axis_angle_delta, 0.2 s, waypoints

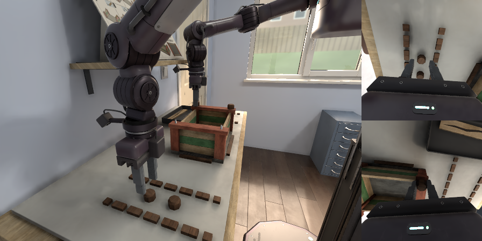R 525 17 138, 0 0 -100, 28 -96 0, 26. L 469 457 61, 0 0 -100, 9 -100 -1, 40. Camera 250 702 323, 43 -83 -34, -89 -45 -3

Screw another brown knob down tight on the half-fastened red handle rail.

right position: -0.4 0.2 -0.1; rotation: 0.01 0.02 -1.00 22.7; gripper: 0.0
left position: -0.1 0.0 0.0; rotation: -0.24 -0.01 -0.97 0.5
